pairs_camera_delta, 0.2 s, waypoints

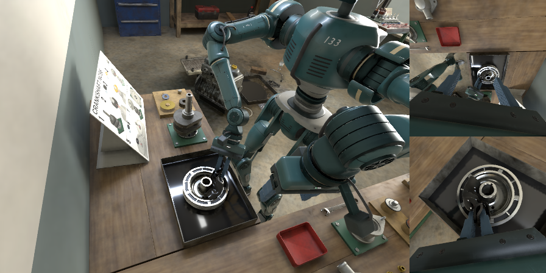R 54 131 773, -28 94 21, -93 -31 18, 12. L 159 115 430, -12 54 83, -99 -2 -13, 76. Base. Camera 699, 11 -71 -70

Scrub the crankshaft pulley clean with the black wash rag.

R: position x=-89 y=-14 z=+0 rotation rx=+3.1 ry=+1.2 rz=-0.2 grip=-4 | L: position x=-1 y=+0 z=+0 | base forward=+0 left=+0 turn_left=+0.0
